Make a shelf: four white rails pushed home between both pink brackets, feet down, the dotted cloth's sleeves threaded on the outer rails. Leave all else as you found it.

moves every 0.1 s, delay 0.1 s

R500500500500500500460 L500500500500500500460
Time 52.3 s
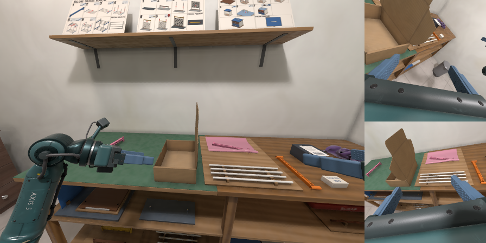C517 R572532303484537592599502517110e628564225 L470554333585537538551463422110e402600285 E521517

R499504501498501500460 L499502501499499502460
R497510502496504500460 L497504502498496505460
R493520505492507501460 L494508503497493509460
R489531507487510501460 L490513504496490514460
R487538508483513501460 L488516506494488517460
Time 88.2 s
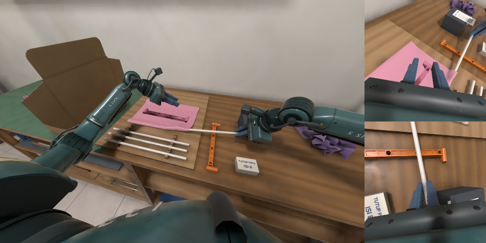C542 R553592337470585543517461590009e622536260 L491579376580557517520500402030e412577307 E515542

R472510506496500506500e486502521
R471508505496501504500e484502521
R470506506497501503500
R469506506497500503500
R470504507498500503500
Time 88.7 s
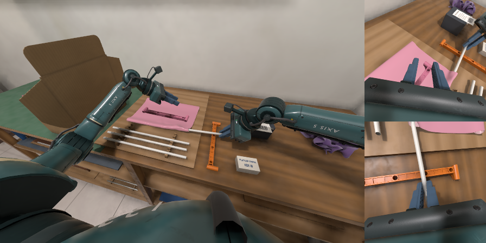C542 R540596339462586535521471593009e614538270 L491578376580558517520500402030e413577308 E515542

R470503507499500503500
R470503507499500502500
R471503507499500502500
R474503507499500502500
R480502505499500501500
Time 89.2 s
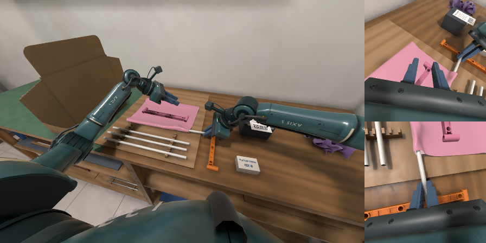C542 R522598343458585532523476594009e604541280 L491578376580558517520500402030e413577308 E515542

R487501503
R494500502
hold
hold
hold
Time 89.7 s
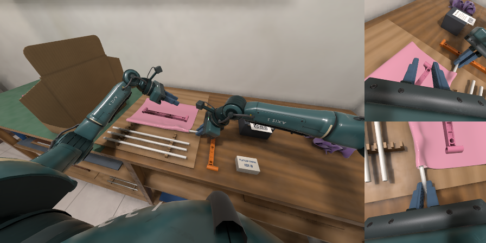C542 R515599345458585531523477595009e599542284 L491578376580558517520500402030e413577308 E515542

R500500499500500500515
hold
R500500500
hold
R500499500
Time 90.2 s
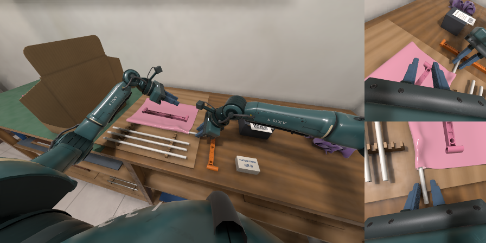C542 R515599345458585531523477595024e599542284 L491578376580557517520500402030e413577308 E515542

R501498500
R503492498
R505485496
R502478492498500501500e505486497
R495474486495500502500
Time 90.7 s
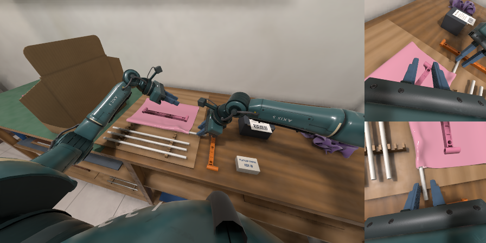C542 R517594344458585531523477595024e600540283 L491578376580557517520500402030e413577308 E515542

R482477479492501503500
R468484474488501504500
R463494475487501504500
R469506480490501503500
R479514488494500502500
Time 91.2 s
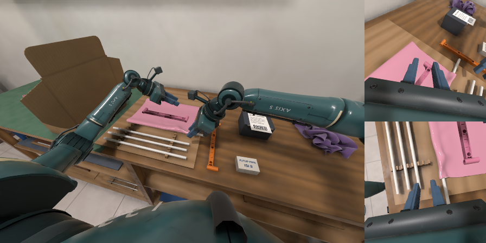C542 R504587332453587516525496597024e596536286 L491578376580557517520500402030e413577308 E515542

R489516495
R496512499
hold
R500502500
hold
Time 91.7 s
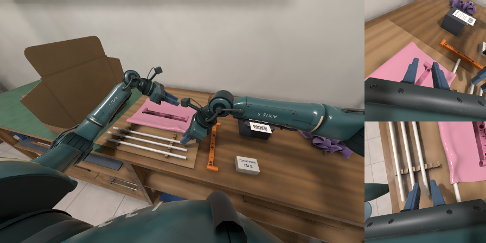C542 R499592330452587513525500597024e592539288 L491578376580557517520500402030e413577308 E515542

hold
hold
R497505501
R494511501
R492515502500501500500
R492515502500501500476
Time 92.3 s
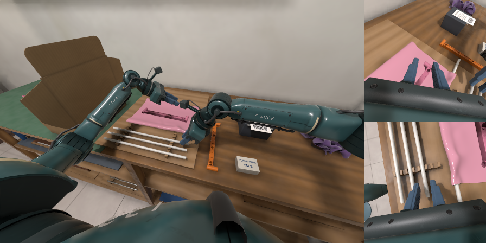C542 R498595330452587513525500597024e591541289 L491578376580557517520500402030e413577308 E515542

R494510501
R498505501
hold
R500501500
hold
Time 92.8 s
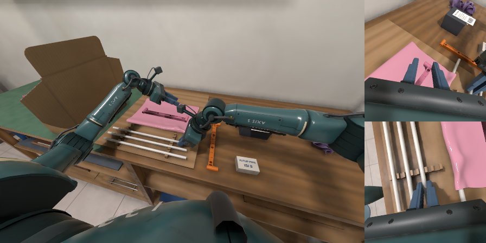C542 R495599331451586513526500597009e589543290 L491578376580557517520500402030e413577308 E515542

hold
R500495500
R501489500
R507480502501499499500
R517474504502499497500
R533472507504499494500
R546475510506498491500e523476486
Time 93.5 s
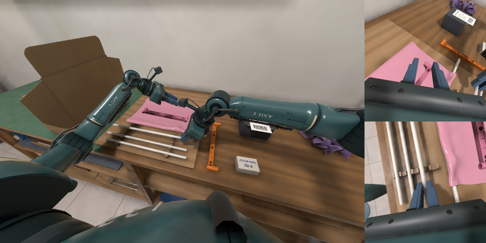C542 R498593331453587514525499597009e591538289 L491578376580557517520500402030e413577308 E515542

R555476512507498490500e526477482
R560477513507498489500e527480479
R561477513507498489500e526482477
R561477513508498489500
R561477513508498488500
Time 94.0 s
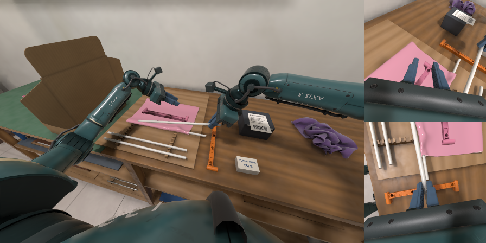C542 R529578338470592525520481596009e605527278 L491578376580557517520500402030e413577308 E515542

R561476513508498488500
R561476514508498489500
R561476514508498489500
R560476513508498488500
R557476513507498488500
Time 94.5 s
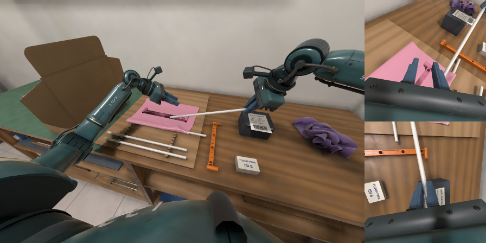C542 R562565345488592538510463592009e616522266 L491578376580557517520500402030e413577308 E515542

R543476514505499488500e502487492
R525475514503499487500
R502474514500499485500
R486476513497500485500
R482482511497500488500
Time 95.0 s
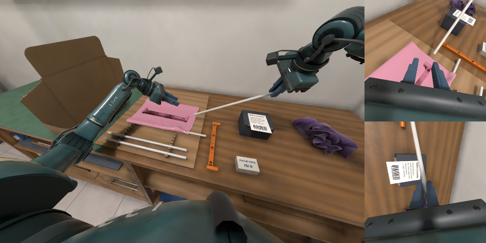C542 R581551353509589544497456590009e614515265 L491578376580558517520500402030e412577308 E515542

R486488507498500493500
R494494503500500497500
hold
hold
R500500500500500500500
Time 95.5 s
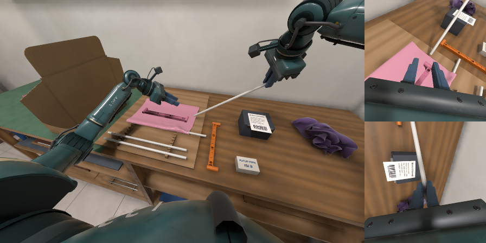C542 R575546356520588542491459591009e606509272 L491579376580558517520500402030e413577308 E515542

hold
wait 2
R504499502
R509499505
R515498510500501500500
R519498515
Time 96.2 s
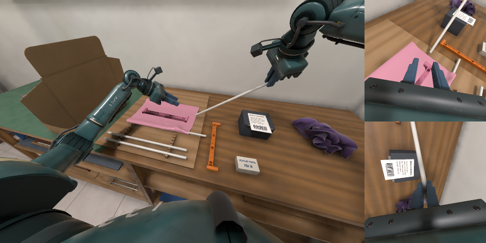C542 R578545357521589542491459591009e606509272 L491579376580557517520500402030e413577308 E515542

R517499521
R513501525
R509501527
R507502527
R504502521
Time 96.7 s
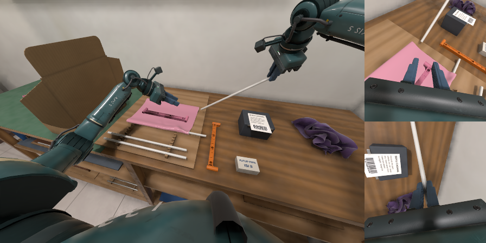C542 R585545368521589541492460591009e601511277 L491579376580558517520500402030e413577308 E515542

R502501514
R501500507
hold
hold
hold
R498504501
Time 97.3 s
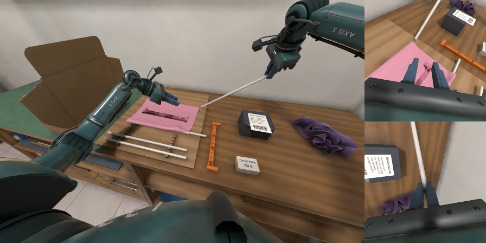C542 R586546375521588542492459591009e595513282 L491579376580558517520500402030e413577308 E515542

R496507502
R495507502499500499500
R495504501
R495502501
R496501501
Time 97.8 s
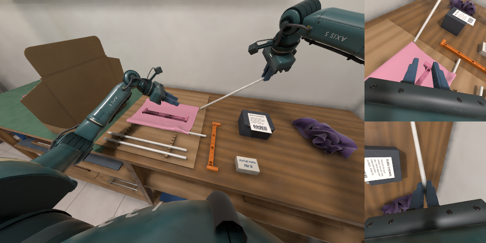C542 R584548376522589541492460591009e594514283 L491579376580557517520500402030e413577308 E515542

R496500502
R496501502500500501500
R500508500501500504500
R507516497502500507500
R514525495503500510500
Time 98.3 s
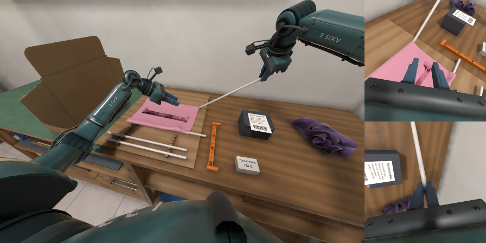C542 R583550377520589541493459591009e594515283 L491579376580557517520500402030e413577308 E515542

R517532495504500513500
R518537495505500514500
R516537495505500514500
R511534496504500513500
R505530498503500512500
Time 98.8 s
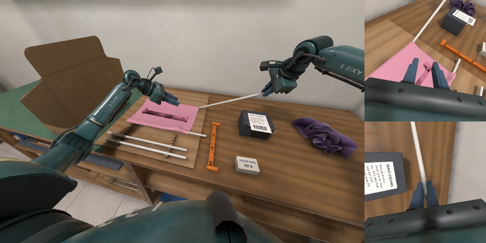C542 R591567374499588548503452588009e609527275 L491578376580557517520500402030e412577308 E515542

R497522501502500508500
R492513502502500505500
R493505502
hold
hold
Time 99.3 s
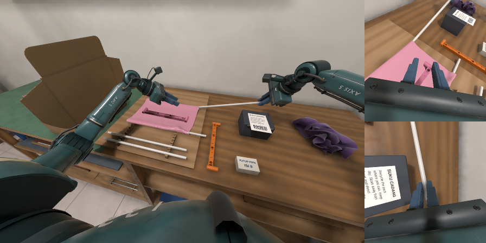C542 R590577374488585552510449586009e612534272 L491579376580557517520500402030e413577308 E515542

hold
hold
R498499500498500501500
R495499501495501501500
R491500503491503502500
R487501504488504504500
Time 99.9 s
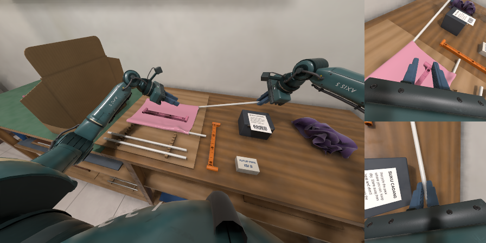C542 R589577375487587547511454588009e611533274 L491578376580558517520500402030e413577308 E515542

R485500504487504504500
R484500504488504503500
R480500505490503503500
R476501506494502503500
R474502507498501502500
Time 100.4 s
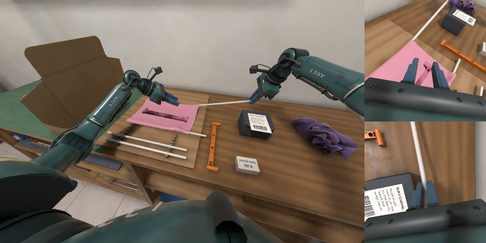C542 R579578377483594528520475595009e596532286 L491579376580558517520500402030e413577308 E515542

R472505508501500502500
R471508509503499502500
R471510509504499503500
R474513509505499504500
R475516508506499505500
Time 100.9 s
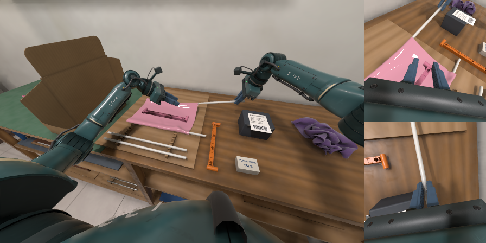C542 R564581382479593532521473594009e588534290 L491579376580558517520500402030e413577308 E515542

R476519507506499506500
R477519507506500506500
R477520507505500506500
R476519507504500506500
R475516508504499505500
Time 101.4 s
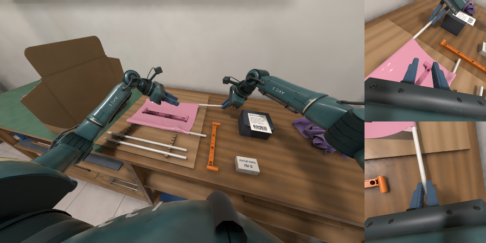C542 R551592386469586540523466591009e587541290 L491579376580558517520500402030e413577308 E515542

R473513509503499504500
R472510509502500503500
R471506509502500503500
R472505508
R475504508501500501500
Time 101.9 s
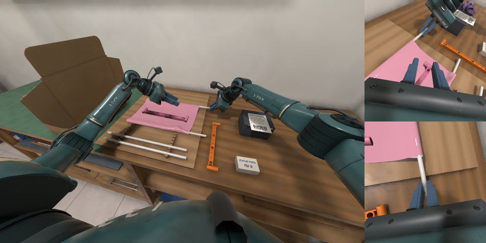C542 R536598390463582544525463590009e577547294 L491579376580558517520500402030e413577308 E515542

R481503506501500501500
R487501504
R494500502
R498500501501500500500
hold
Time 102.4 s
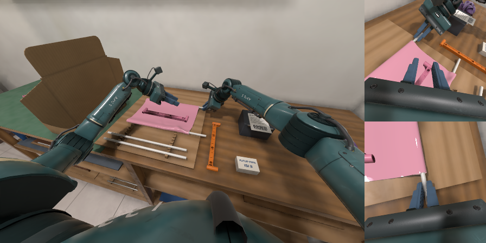C542 R528599393463581544525463589009e568548296 L491579376580557517520500402030e413577308 E515542

hold
R500500500500500500515 L498501500500501501504
L495501501500502503500
R500499500 L491502502500504505500
R501497499 L489504502500505506500
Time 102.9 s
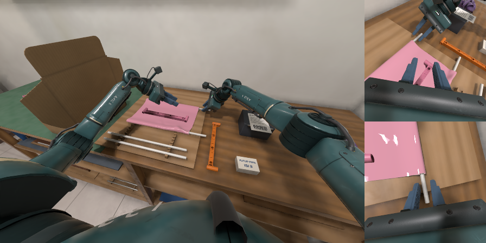C542 R528599393463581545525462589024e568548296 L489579376579560515518501402034e412576308 E515542

R503491497 L487505503501506507500
R505484494499500500512 L485505503501506508500
R506478490498502502500 L485504503501506509500
R506476486497505504500e529483492 L485504503500507509500
R505477482495510508500e532484490 L486504503500507509500
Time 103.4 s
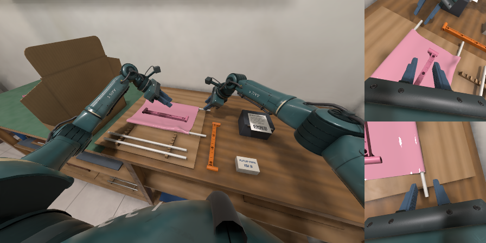C542 R530591389462581544528464589036e575545295 L482581378571571507506503400034e412571311 E515542

R502480480492515513500 L486505503501506509500
R501483478490519516500 L485505503501506508500
R500484477489521517500 L484504504501506508500
R500485476488521517500 L485504504501507509500
R500485477489521517500 L486504503500507509500
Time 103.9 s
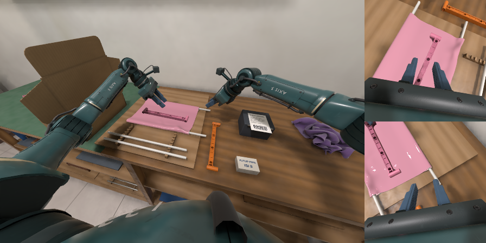C542 R531581378456578545561490578036e592538288 L473583379559581500493504400034e413565315 E515542

R499485477489521517500 L485504503500506509500
R499486477488521517500 L485504503501506508500
R500485478488521517500 L485504504501507508500
R500485477489521517500 L485504504501507509500
R500485477489521517500 L485504504501506508500
